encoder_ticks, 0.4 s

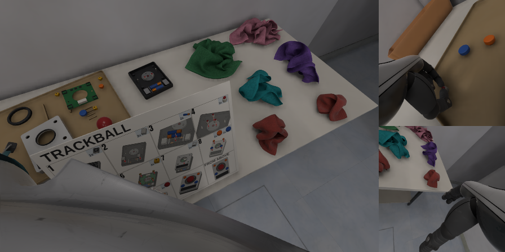R joints -7 53 27 130 54 -84 19, 392 -410 189, 0 0 -100, 100 0 0, 96, tips 15 -12 123, 21 106 124, 4 106 125. L joints -48 12 47 122 2 -82 90, 25 591 7, -3 6 -100, 42 -90 -7, 0, tips 18 -34 106, 19 -56 108, 6 -43 68. Torso joints 329. Base. Head 20 60. Camera 123 23 568, 47 17 -87, 34 -94 0
1971,2656,2350,3530,2661,1088,2259,96,15,-12,123,21,106,124,4,106,125,1496,2184,2580,3432,2067,1116,3075,0,18,-34,106,19,-56,108,6,-43,68,329,0,0,2048,2276,2732

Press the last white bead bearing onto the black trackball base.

1971,2655,2349,3530,2660,1089,2258,96,15,-12,123,21,106,124,4,106,125,1475,2202,2593,3493,2093,1084,3046,0,19,-42,103,20,-48,105,6,-44,66,330,0,0,2048,2275,2733
